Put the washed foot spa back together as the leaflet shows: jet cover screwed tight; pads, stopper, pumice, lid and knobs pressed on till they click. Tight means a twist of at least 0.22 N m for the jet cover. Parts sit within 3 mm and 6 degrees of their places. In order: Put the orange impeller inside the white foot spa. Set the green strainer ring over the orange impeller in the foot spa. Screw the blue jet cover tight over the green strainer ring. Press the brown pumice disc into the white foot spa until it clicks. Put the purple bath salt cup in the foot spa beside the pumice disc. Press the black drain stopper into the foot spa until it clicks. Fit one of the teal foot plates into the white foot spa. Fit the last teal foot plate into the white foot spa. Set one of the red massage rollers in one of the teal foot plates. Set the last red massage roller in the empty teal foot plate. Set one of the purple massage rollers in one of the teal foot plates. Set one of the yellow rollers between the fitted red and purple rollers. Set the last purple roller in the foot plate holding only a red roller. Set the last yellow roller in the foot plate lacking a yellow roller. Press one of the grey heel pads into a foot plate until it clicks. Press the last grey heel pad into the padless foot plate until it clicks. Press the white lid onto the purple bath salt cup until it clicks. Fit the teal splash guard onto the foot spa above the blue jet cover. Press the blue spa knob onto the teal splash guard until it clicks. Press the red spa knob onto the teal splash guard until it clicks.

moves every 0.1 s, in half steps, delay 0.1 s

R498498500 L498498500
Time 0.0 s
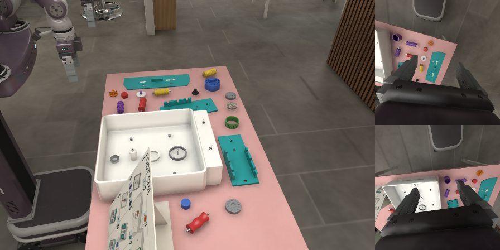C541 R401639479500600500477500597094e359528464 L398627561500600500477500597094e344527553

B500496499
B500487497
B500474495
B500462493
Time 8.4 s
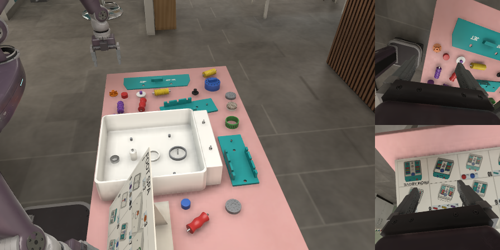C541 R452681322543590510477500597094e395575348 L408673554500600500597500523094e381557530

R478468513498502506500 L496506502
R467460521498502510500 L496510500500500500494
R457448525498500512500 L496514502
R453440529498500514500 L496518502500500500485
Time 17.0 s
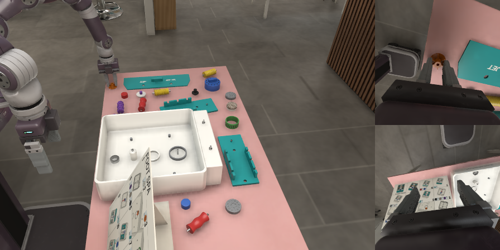C541 R418632375501600500485500599094e368529389 L404710568501600500597499523028e384589545

hold
L500498498
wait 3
L498498498500500500497
L498498498500500500496
hold
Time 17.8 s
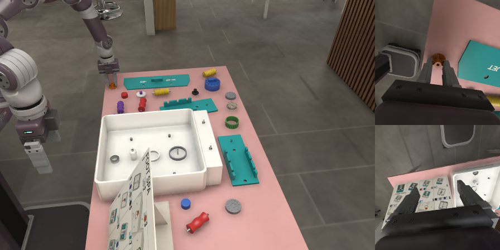C541 R418632375501600500485500599094e368529389 L404710567501600500597499523026e384589545

L498498500500500500497
hold
L498498500500500500497
hold
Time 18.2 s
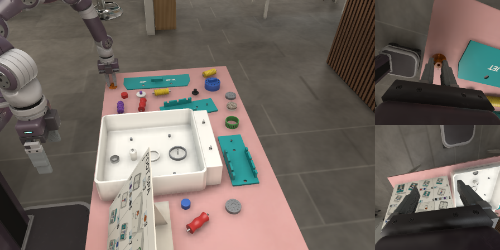C541 R418632375501600500485500599094e368529389 L404710568501600499597500523018e384590545

L500498498500500500497
hold
L498498498502500500497
hold
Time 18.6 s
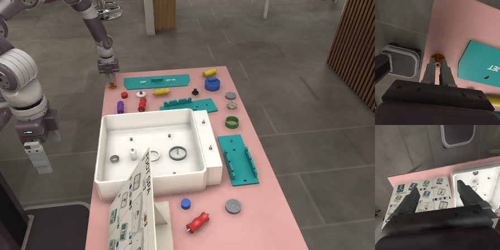C541 R418632375501600500485500599094e368529389 L404710568500600500597500523016e384589545

hold
hold
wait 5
L500494498500500500497
L500486498500500500497
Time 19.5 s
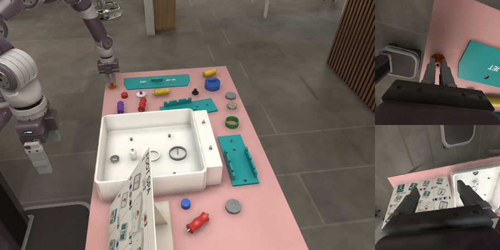C541 R418632375501600500485500599094e368529389 L404710567500600500597500523015e384589545

L500476500500500500497
L500468500500500500497
L500460496500500500497
L496454490498500500497
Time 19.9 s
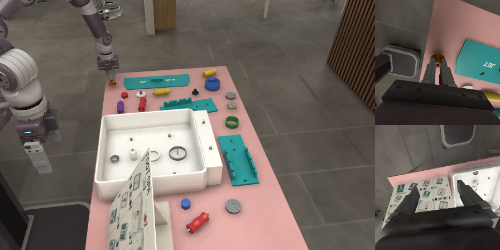C541 R418632375501600500485500599094e368529389 L404704567500600500597500523015e384585544

L497450478498500500497
L497446464500500500497
L497438444500500500497
L496434430500500500497
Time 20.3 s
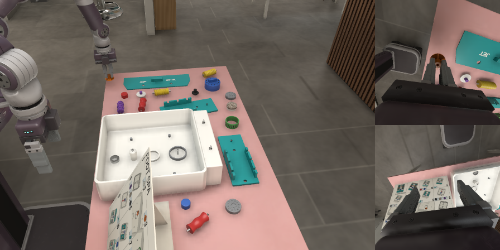C541 R418632375501600500485501599094e368529389 L404691560501600500597499523015e383571538

L498434424500500502497
L500438422498500502497
L500448420
L502458416
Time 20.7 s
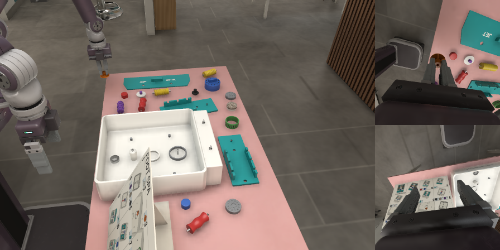C541 R418633375501600500485500599094e368529389 L404678543500600501597499524015e382556525

L500474410
L496488404
L496498402
L496502402
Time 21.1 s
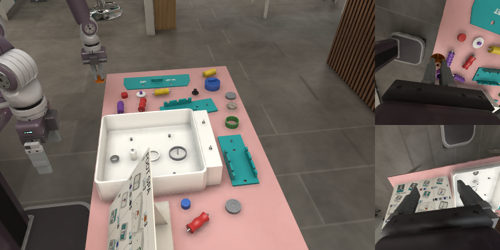C541 R418633375501600500485500599094e368529389 L404675522500600500597500523015e384551512

L498502400
L499500398
L500498400
L500500402
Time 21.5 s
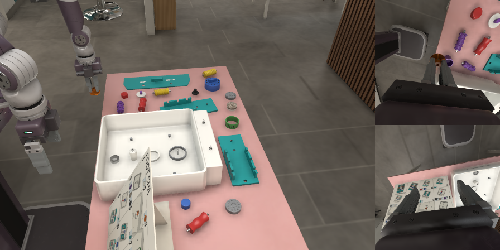C541 R418633375501600500485500599094e368529389 L404675500500600501597500523015e387550497

L496502404
R498498500 L496502404
L498500402
L500498400
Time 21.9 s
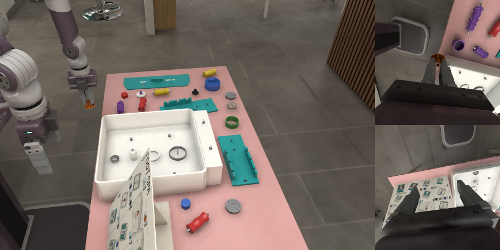C541 R418632375501600500485500599094e368529389 L404675482500600500597500523015e388550485

L503498398
L503498396
L503498398
L503500398
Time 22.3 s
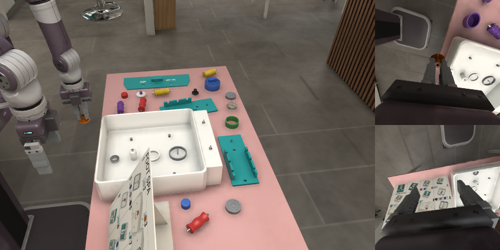C541 R418633375501600500485500599094e368529389 L405675457500600501597500523015e385551465

L501498398
L498500400
L498500408
L498500420
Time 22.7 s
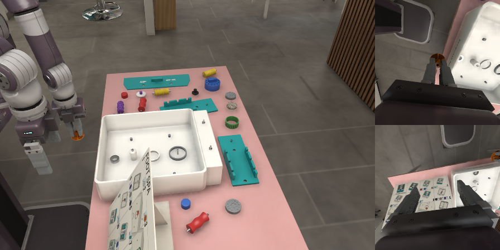C541 R418633375501600500485500599094e368529389 L405675435500600501597500523015e382554452

L499500444
L501500470
L500498486
hold
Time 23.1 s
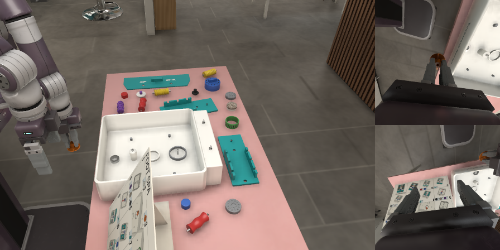C541 R418633375501600500485500599094e368529389 L405675427500600500597500523015e381556448

hold
hold
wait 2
L498498504
hold
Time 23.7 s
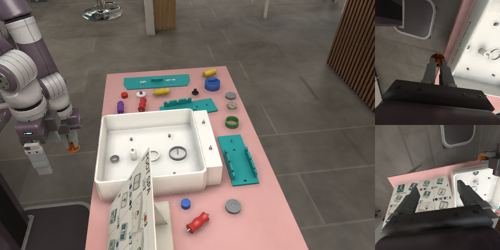C541 R418633375501600500485500599094e368529389 L405675427500600500597500523015e381556448

hold
hold
B502500500
B509501500
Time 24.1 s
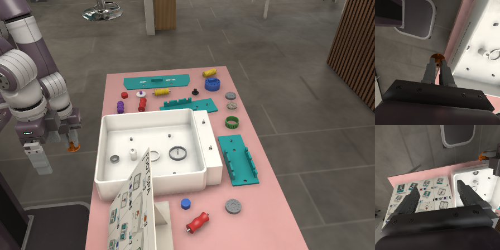C541 R418632375501600500485500599094e368529389 L405675427500600500597500523015e381556448

B519503500
B529504499
L508502506 B538506499
B546507500
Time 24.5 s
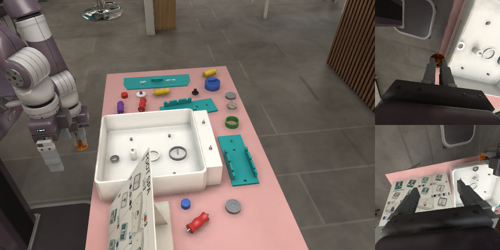C541 R429632378501600500486500599094e380529392 L417675430500600500597500523015e393556451

B552508500
B558508499
B562509499
B564509499
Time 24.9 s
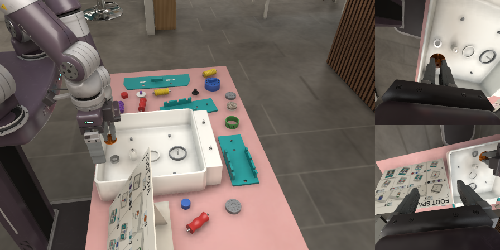C541 R454632385501600500486500599094e404529399 L441675438500600500597500523015e417556459

B565509499
B563509499
B560509500
B556508500
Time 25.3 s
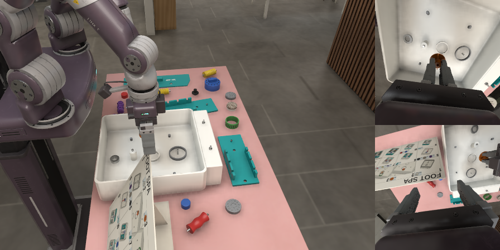C541 R482633393500600500486500599094e431529407 L469675446500600500597500523015e445556466

B551508499
B544507499
B536505500
B526504500
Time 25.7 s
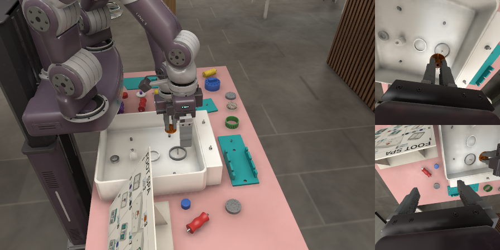C541 R501633399500600500486500599094e450529413 L489675451500600499597500523015e464556472

B517503500
B507501500
hold
L496498500
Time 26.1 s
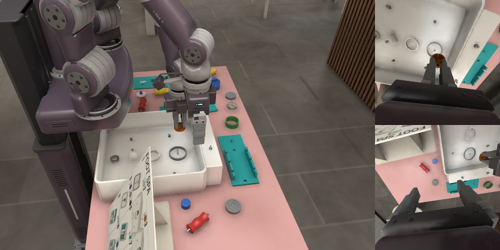C541 R505632400501600500486500599094e454529414 L492675452500600500597500523015e468556473

hold
hold
hold
hold
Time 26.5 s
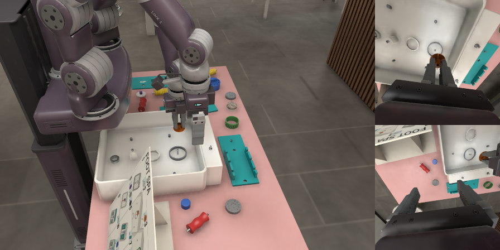C541 R505633400500600500486500599094e455529414 L492675452500600500597500523015e468556473

hold
hold
hold
L498504502
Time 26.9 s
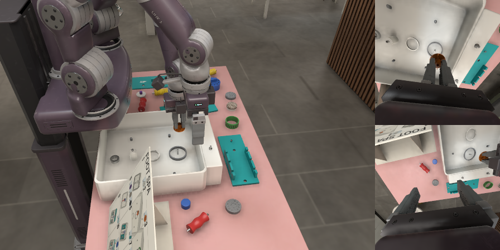C541 R505633400501600500486500599094e455529414 L492675452500600500597500523015e468556473

L498510502
L496518498
L496526496
L494534494
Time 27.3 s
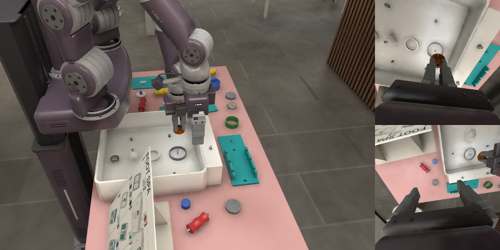C541 R505633400501600500486500599094e455529414 L492680452500600500597500523015e470559471

L492540492
L492542492
L492542494
L492536496
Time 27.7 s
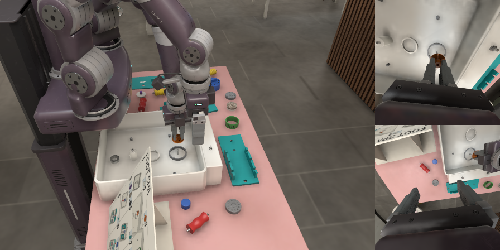C541 R505633400501600500486500599094e455529414 L491689450500600500597500523015e472567467

L494532498
L496526498
L496522500
L498518502
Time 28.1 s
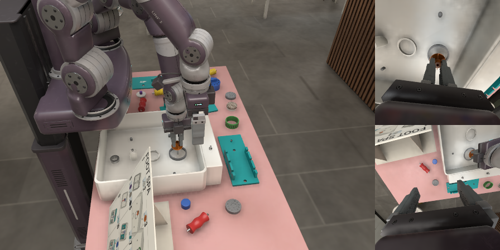C541 R505633400501600500486500599094e455529414 L490696449500600500597500523015e473573465

L498514504
L500508502
L500504500
L498500500
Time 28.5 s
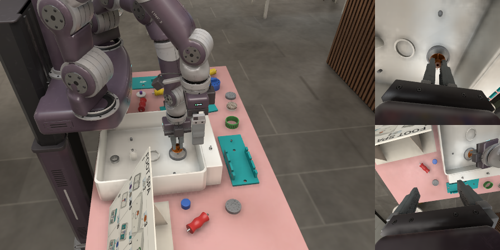C541 R505633400501600500486500599094e455529414 L490698449500600500597500523015e473575465

hold
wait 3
L500500502
L502502502
hold
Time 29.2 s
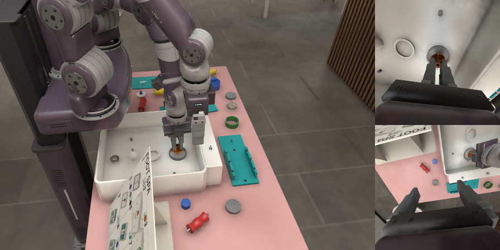C541 R505633400501600500486500599094e455529414 L490699449500600500597500523015e474575465

L500500500
L498502500
L498502502
L498502504
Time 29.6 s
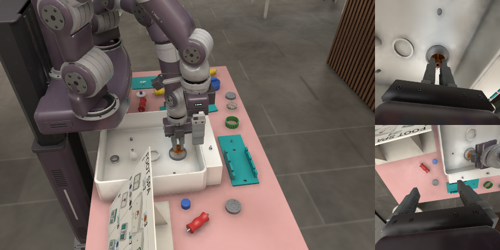C541 R505633400501600500486500599094e455529414 L491699449500600500597500523015e474576465

L498504504
L496504502
hold
L498500502
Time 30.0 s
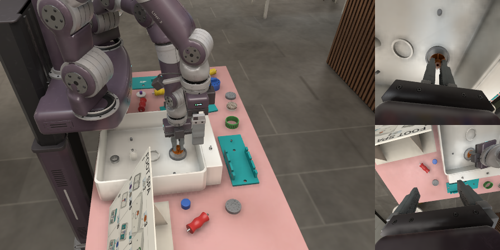C541 R505633400501600500486500599094e455529414 L490700449500600500597500523015e474577464

L498502502
hold
L498502502
L500504502
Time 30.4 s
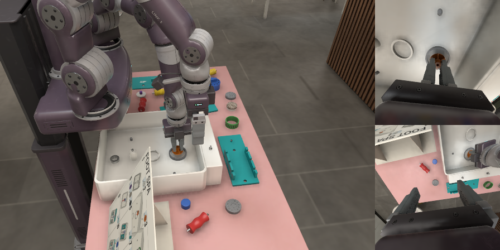C541 R505633400501600500486500599094e455529414 L490701449500600500597500523015e474577464

L500504502
L500502500
L500504500
L498504502
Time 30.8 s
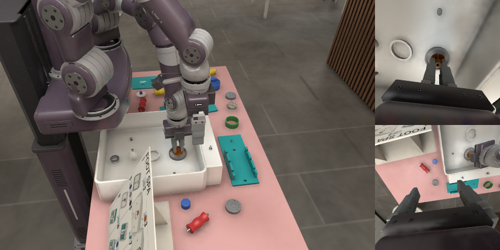C541 R505633400501600500486500599094e455529414 L491702449500600500597500523015e474579464

L498504502
L498504502
L498504500
L500504500
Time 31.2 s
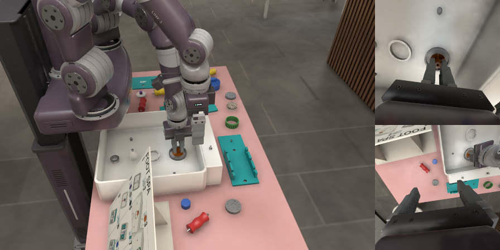C541 R505633400501600500486500599094e455529414 L491703449500600500597500523015e475580464

L500504500500500500497
L500504500500500498497
hold
L500500500
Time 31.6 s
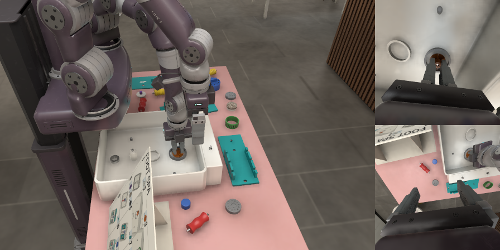C541 R505632400501600500486500599094e455529414 L491705449500600500597500523015e475581464

hold
hold
L498498502
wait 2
L498498502500500500497
L498498502500500500497
L498498502500500500497
L498500502500500500497
L500502502500500500497
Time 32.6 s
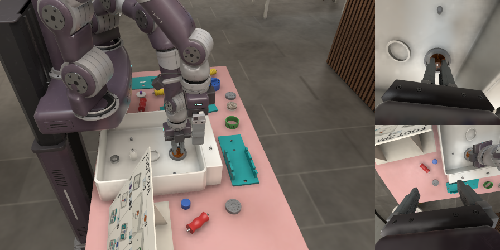C541 R505633400501600500486500599094e455529414 L491704449501600500597500523015e475581464

L500500502500500500497
hold
L498500502500500500519
hold
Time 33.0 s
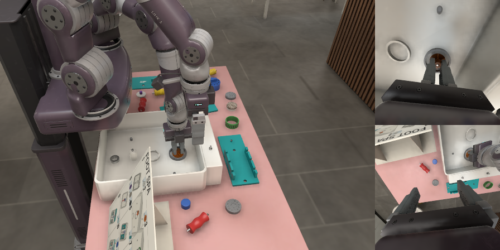C541 R505633400501600500486500599094e455529414 L491705449500600500597500523015e475581464

hold
hold
hold
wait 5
L498494502
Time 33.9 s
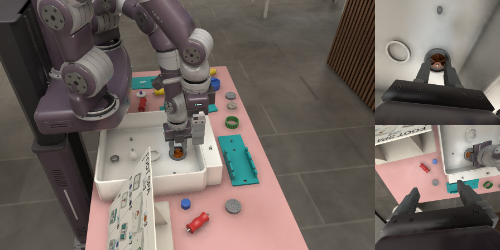C541 R505633400501600500486500599094e455529414 L491705449500600500597500523034e475581464

L498486500
L500476500
L500466502500500500540
L502452508500500500540
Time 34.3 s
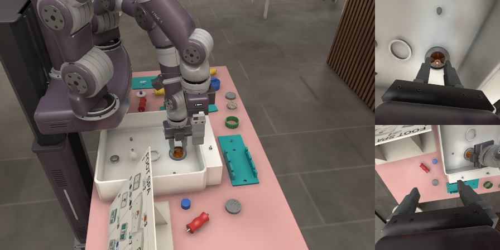C541 R505633400501600500486500599094e455529414 L491700449500600500597500523036e474577464

L506440512500500500540
L512430514500500500511
L518428516
L526440526
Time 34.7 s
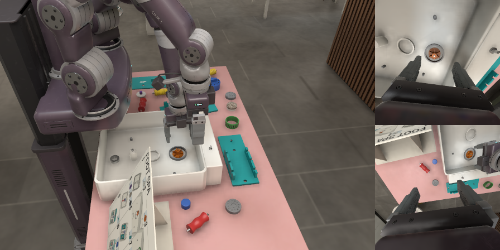C541 R505633400501600500486500599094e455529414 L493687451501600500597500523078e473568468

L537456539
L551474547
L559488553
L567496557
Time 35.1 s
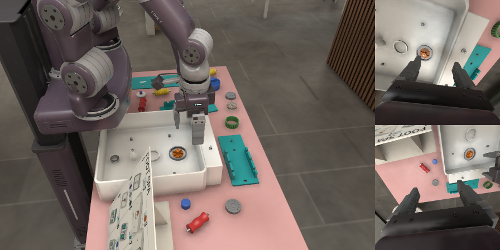C541 R505633400501600500486500599094e455529414 L504679461500600500597500523078e477560479

L569498557
L567498555
L565496553
L565500555
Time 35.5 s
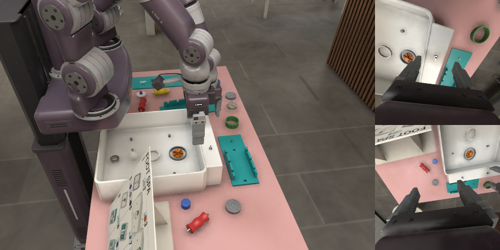C541 R505633400501600500486500599094e455529414 L520679473500600500597500523078e484563488

L565502559
L563500559
L561500559
L553508553
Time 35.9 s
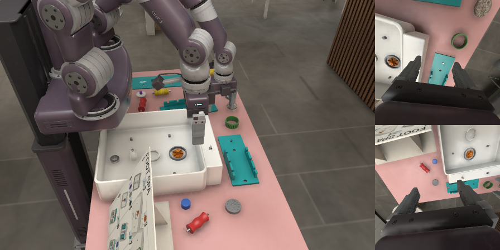C541 R505633400501600500486500599094e455529414 L534679486499600500597501522078e490569497

L545516545
L535526533
L528536524
L520544518
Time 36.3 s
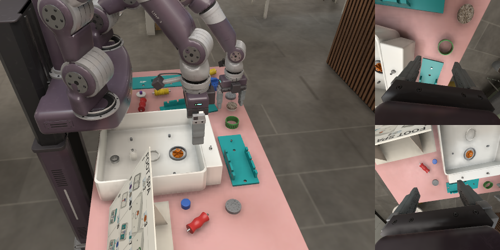C541 R505632400501600500486500599094e454529414 L543685494499600500597501523078e495577501

L514544514
L514540514
L514532514
L510522510
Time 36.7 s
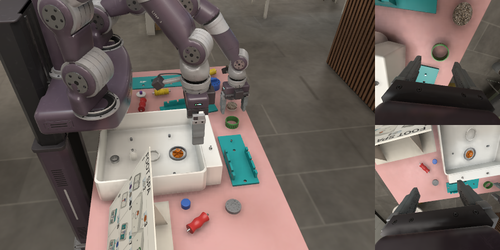C541 R505633400501600500486500599094e454529414 L546694497500600500597500523078e498586503

L504514506
L500506504
hold
hold
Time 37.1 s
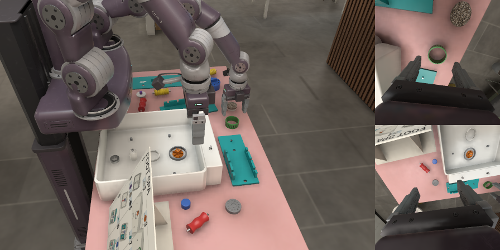C541 R505633400501600500486500599094e454529414 L547696497500600500597500523078e499589503

L498504500
L498510500
L498514500
L498520502
L498524504498500498500
